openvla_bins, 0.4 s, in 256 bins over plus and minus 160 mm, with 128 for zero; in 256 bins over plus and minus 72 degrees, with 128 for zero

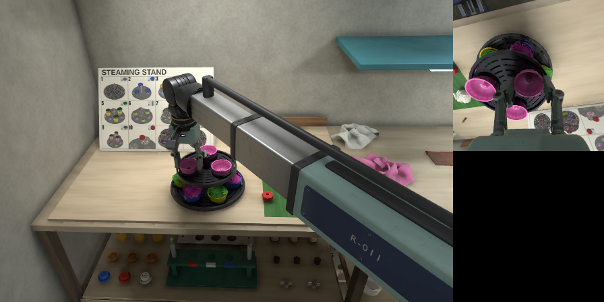R -109 37 935, 3 84 55, -98 -9 18, 52. Base. Camera 1456, -3 -84 -55

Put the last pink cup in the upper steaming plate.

128 130 129 128 128 128 129 128 128 128
